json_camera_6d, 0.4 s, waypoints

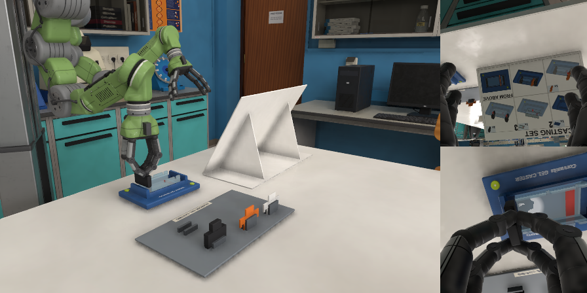R -207 62 914, -1 97 26, 80 -15 58, 0, tips 20 -2 144, 18 8 145, -18 4 143, -18 -6 145. L -117 -210 1344, 38 92 -13, 78 -24 58, 126, tips 18 74 147, 18 -74 147, -18 -74 147, -18 74 147. Base. Camera 1297, 0 -96 -28
{"right": {"position": [-0.207, 0.062, 0.914], "rotation": [-0.603, -0.214, 0.769, 0.798, -0.151, 0.584], "gripper": 0.000, "thumb": [0.020, -0.002, 0.144], "index": [0.018, 0.008, 0.145], "middle": [-0.018, 0.004, 0.143], "ring": [-0.018, -0.006, 0.145]}, "left": {"position": [-0.117, -0.210, 1.344], "rotation": [-0.500, 0.323, 0.804, 0.779, -0.237, 0.580], "gripper": 0.126, "thumb": [0.018, 0.074, 0.147], "index": [0.018, -0.074, 0.147], "middle": [-0.018, -0.074, 0.147], "ring": [-0.018, 0.074, 0.147]}, "base": [0.000, 0.000, 0.000]}

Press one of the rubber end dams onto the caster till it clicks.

{"right": {"position": [-0.207, 0.069, 0.916], "rotation": [-0.602, -0.214, 0.769, 0.798, -0.151, 0.583], "gripper": 0.000, "thumb": [0.019, 0.017, 0.132], "index": [0.018, -0.022, 0.125], "middle": [-0.018, -0.022, 0.126], "ring": [-0.018, 0.026, 0.123]}, "left": {"position": [-0.117, -0.209, 1.344], "rotation": [-0.500, 0.323, 0.804, 0.779, -0.237, 0.580], "gripper": 0.126, "thumb": [0.018, 0.074, 0.147], "index": [0.018, -0.074, 0.147], "middle": [-0.018, -0.074, 0.147], "ring": [-0.018, 0.074, 0.147]}, "base": [0.000, 0.000, 0.000]}
